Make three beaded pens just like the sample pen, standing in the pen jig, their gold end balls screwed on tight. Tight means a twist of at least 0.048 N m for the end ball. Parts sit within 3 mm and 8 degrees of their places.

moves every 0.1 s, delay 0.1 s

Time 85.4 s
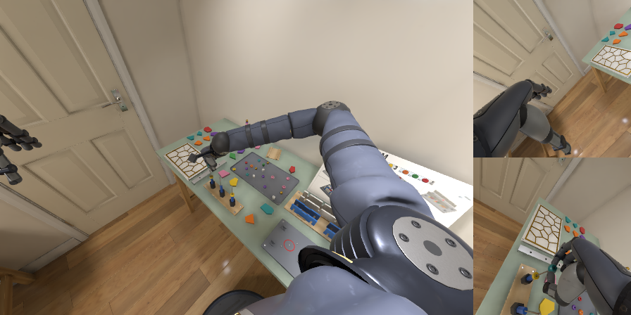C543 R475630371500600500442500582005t518532606i518560608m507545564r490542558l478541552e566555345 L393557311500600500551500414096t515512623i521394624m504394625r487393622l472396602e378566241 E469544

R500514499
R500521499e495507501
R500526500
R500526501
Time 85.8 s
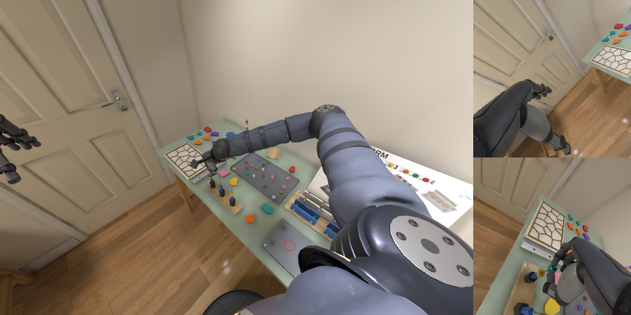C543 R475638371500600500442500582005t518532606i518560608m507545564r490542558l478541552e564558345 L393556311500600500551500414096t515512623i521394624m504394625r487393622l472396602e378565241 E469544

R500523500
R501514499
hold
Rt499501499r500501500
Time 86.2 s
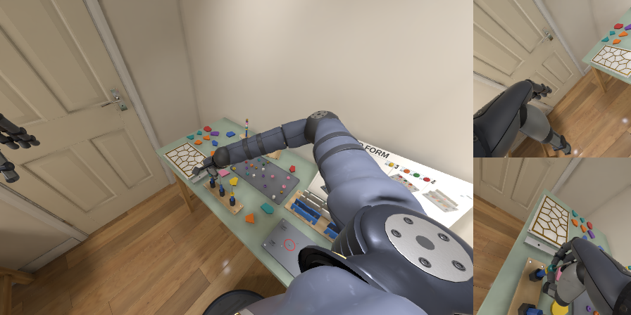C543 R475643371500600500442500582005t518532606i518560608m507545564r490542558l478541552e563562345 L394556311500600500551500414096t515512623i521394624m504394625r487393622l472396602e378565242 E469544

hold
R500500500i501496498
Rt500501500i500499500r500499500
R500501500t501499500i500501500
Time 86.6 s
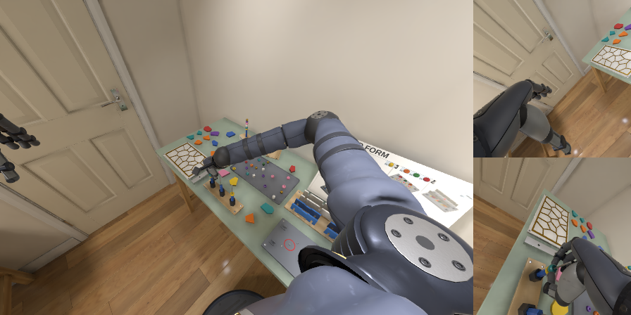C543 R475643371500600501442499582005t517532606i518560608m507545564r490542558l478541552e563562345 L394556311500600500551500414096t515512623i521394624m504394625r487393622l472396602e378565241 E469544

Rt501498500i500502500
R500497500t501496500i500503499
R500485500t500495500i500504500
R500472500t499496500i499506500m500499504r500499504l500500502
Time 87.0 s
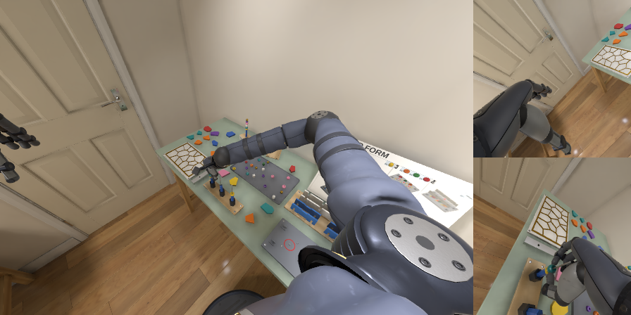C543 R475639371500600501442499582013t518527606i518565608m507544565r490541558l478541552e564561345 L393556311500600500551500414096t515512623i521394624m504394625r487393622l472396602e378565241 E469544

R500463500i499504500m500499507l501498505e506478500
R503462501m500499507
R510475504m500500505r500500502l500500503
R520492509r500500502l500500502
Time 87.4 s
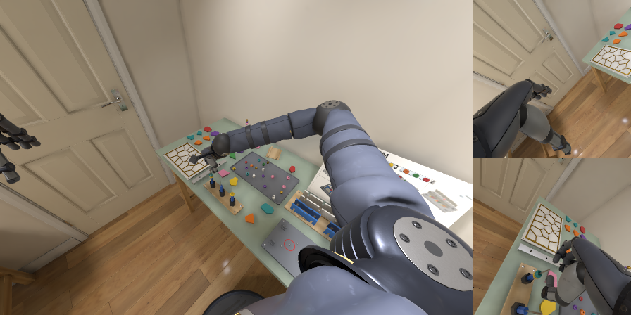C543 R477627372500600501442499582015t517526606i517568608m507543572r490540562l479540557e568553345 L394556311500600500551500414096t515512623i521394624m504394625r487393622l472396602e378566242 E469544

R532509515m500500502r500500502
R541520519r500500502l500500501
R544527520r500500502l500500501e529507490
R543529519r500500502e525506490
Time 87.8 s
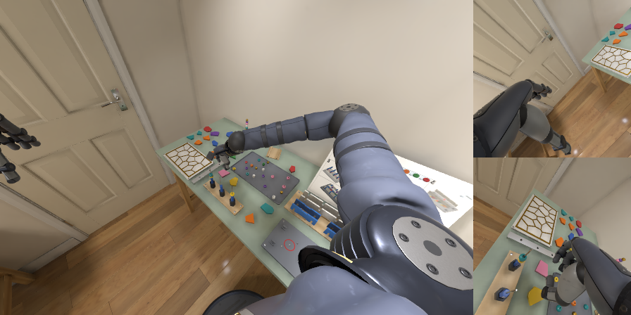C543 R492634379500600500442500582015t517526606i517568608m507543574r490540565l478540558e579556341 L393556311500600500551500414096t515512623i521394624m504394625r487393622l472396602e378566241 E469544

R542530518
R542532518
R541533518l500499501
R537532517
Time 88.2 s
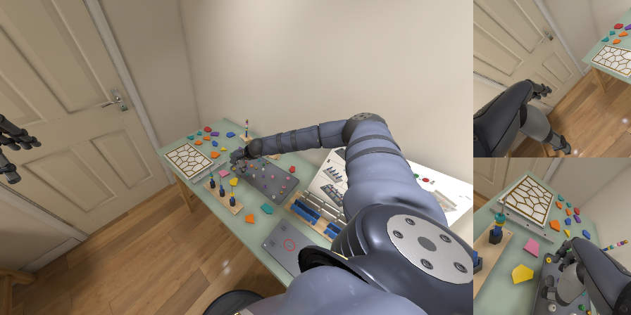C543 R512650388500600500442500582015t517526606i517568608m507543574r490540566l478539559e588560337 L393557311500600500551500414096t515512623i521394624m504394625r487393622l472396602e378566241 E469544

R528528513500500500500
R519521509
R509512504l501500500
hold
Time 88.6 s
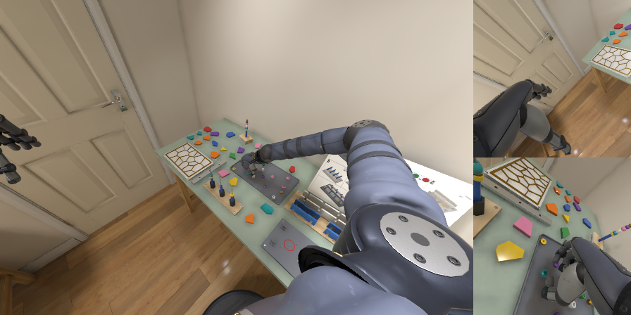C543 R519658391500600500442500581015t517526606i517568608m507543574r490540566l479539560e589564336 L393557311500600500551500414096t515512623i521394624m504394625r487393622l472396602e378566241 E469544

hold
hold
R500507500
R500514501
R500515501
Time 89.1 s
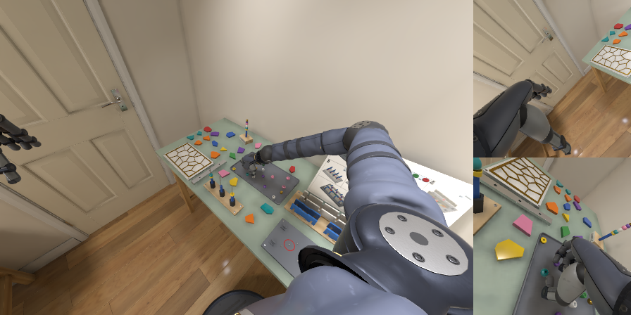C543 R519660391500600500442500582015t517526606i517568608m507543574r490540566l479539560e588565336 L393557311500600500551500414096t515512623i521394624m504394625r487393622l472396602e378566241 E469544

R499513500
R500511499e495504502
R500509500500501500500
hold
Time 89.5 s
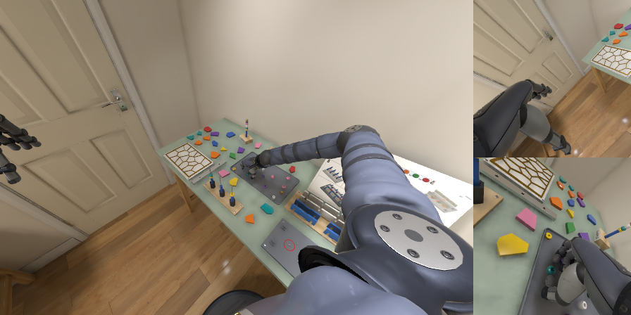C543 R519666391500600500443500582015t517526606i517568608m507543574r490540566l479539560e586567337 L393557311500600500551500414096t515512623i521394624m504394625r487393622l472396602e378566241 E469544

hold
R501500500
hold
hold
hold
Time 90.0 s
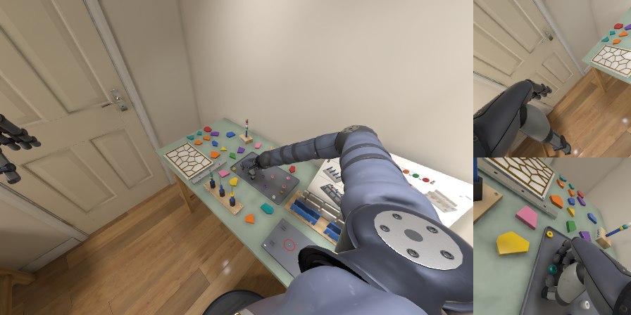C543 R519666391500600500443500582015t517526606i517568608m507543574r490540566l479539560e586568337 L393557311500600500551500414096t515512623i521394624m504394625r487393622l472396602e378566241 E469544

Rt500505500i500495500
hold
Ri500495500
Ri500495500
Rt500501500i500495500
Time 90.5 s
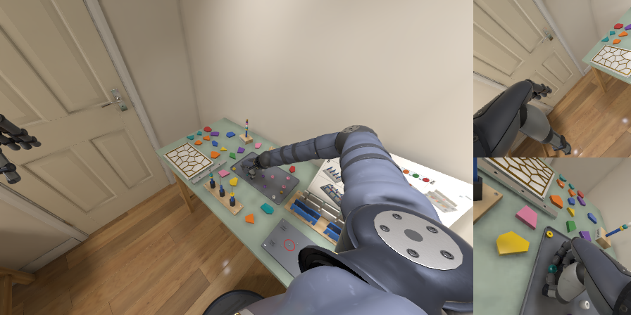C543 R519666391500600500443500582007t517531606i518563608m507543574r490540566l479539560e586568337 L393557311500600500551500414096t515512623i521394624m504394625r487393622l472396602e378566241 E469544

Ri500499500
Rt500500499i500499498m500500499l500500499
Rt501502499i501497498m500500497r500500497l500500497
hold
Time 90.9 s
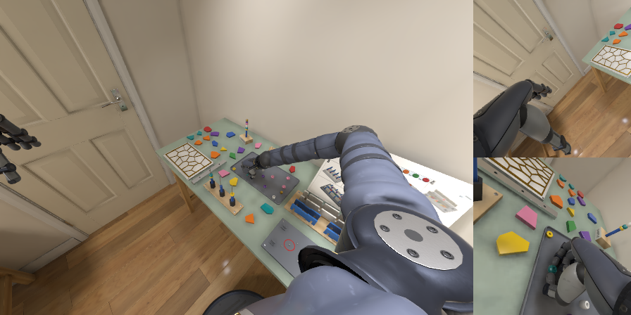C543 R519666391500600500443500582007t517531606i518561607m507543574r490540566l479539559e586568337 L393557311500600500551500414096t515512623i521394624m504394625r487393622l472396602e378566241 E469544

Rt500503499i500496499m500500497r500500497l501500497
Ri500496499m500500497r500500497l501501497
Rt500503499m500500497r500500497
Rm500500497r500500497l500500498
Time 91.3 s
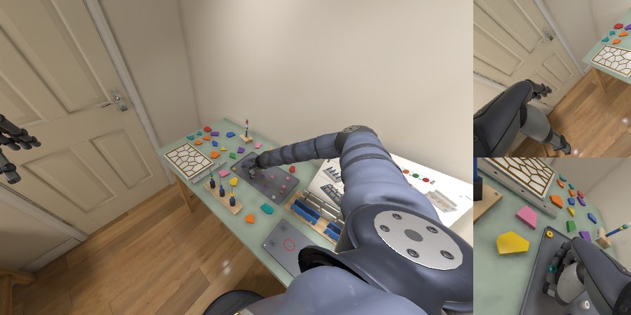C543 R519666391500600500443500582005t518532606i518560608m507543569r490540561l479540555e586568337 L393557311500600500551500414096t515512623i521394624m504394625r487393622l472396602e378566241 E469544

Ri501495498m500500497l500501498
hold
R499494499500499500500m500501498r499501499l500501499
R499483499
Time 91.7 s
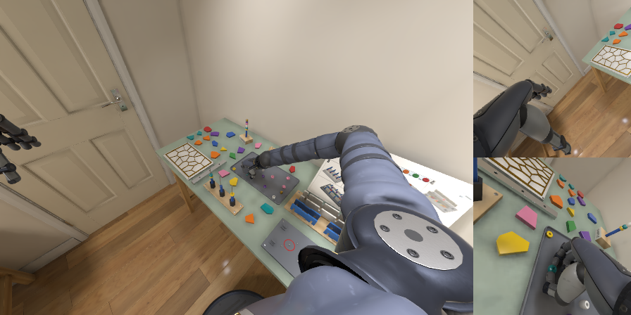C543 R519666391500600500443500582005t518532606i518560608m507543566r490540559l479541553e586567337 L393557311500600500551500414096t515512623i521394624m504394625r487393622l472396602e378566241 E469544

R497472493500496500500
R492464481500491500500t499503498r500501499
R487461471500488500500
R485462465499488500500
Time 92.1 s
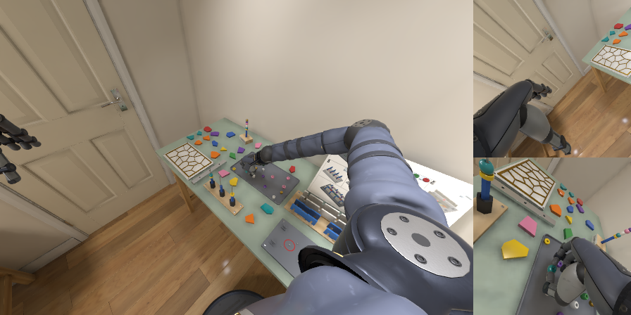C543 R517653386500600500435500576005t518532606i518560608m507544565r490541558l479541553e592560334 L393557311500600500551500414096t515512623i521394624m504394625r487393622l472396602e378566241 E469544

R483464463499488500500e513482493
R482465461499487500500e510484494 Le500499500
R482467460499487500500e508487494
R482468459499487500500
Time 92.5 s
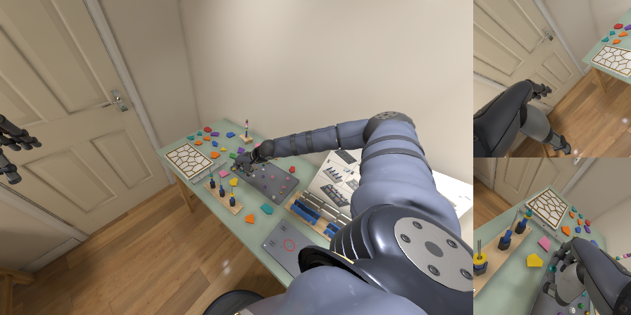C543 R509638370500600500423500563005t518533606i518560608m507544565r490542558l479541553e597554331 L394557311500600500551500414096t515512623i521394624m504394625r487393622l472396602e378566241 E469544

R481469459500487500500
R482471459500487500500
R484477465499489500500
R488487473499492500500
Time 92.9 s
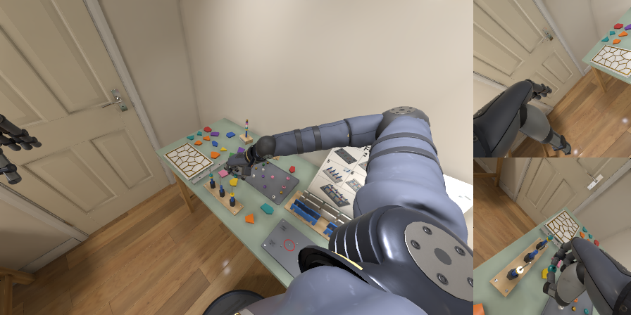C543 R502625353500600500412500547005t518533606i518560608m507544565r490542558l479541553e599551330 L393557311500600500551500414096t515512623i521394624m504394625r487393622l472396602e378566241 E469544

R492495483499495500500
hold
R499500499
R500500500500500500500
